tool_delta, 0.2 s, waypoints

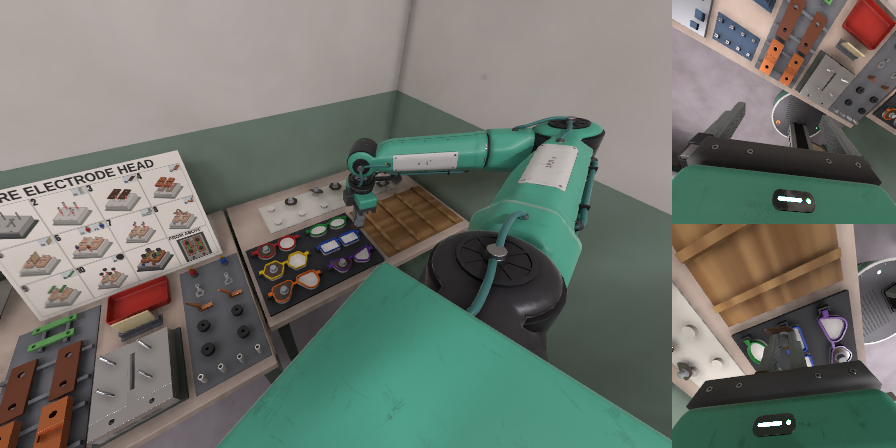R 67 514 520, 1 100 1, 30 0 -95, 14. L -484 292 6, 0 100 0, 65 0 76, 110. Base. Head -49 45. Camera 583, 0 71 70, 100 0 0

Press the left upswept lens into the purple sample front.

R491551502500499508486 L500500500500500500500 B500500500
